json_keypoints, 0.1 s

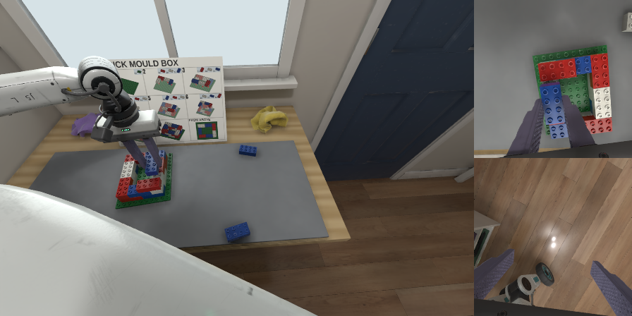R 271 -500 121, 0 0 -100, -71 -71 0, 128. L 351 387 102, 0 0 -100, -54 84 0, 30. Base. Head 22 51. Camera 141 29 531, 58 24 -78, 38 -93 0
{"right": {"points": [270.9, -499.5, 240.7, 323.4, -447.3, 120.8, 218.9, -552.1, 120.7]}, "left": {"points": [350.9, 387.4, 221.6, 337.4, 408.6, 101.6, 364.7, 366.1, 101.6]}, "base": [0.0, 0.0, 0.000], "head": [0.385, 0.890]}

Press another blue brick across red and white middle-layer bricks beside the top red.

{"left": {"points": [351.2, 386.4, 218.6, 346.1, 394.9, 98.6, 356.7, 378.0, 98.6]}, "base": [-0.1, 0.0, 0.000], "head": [0.383, 0.890]}
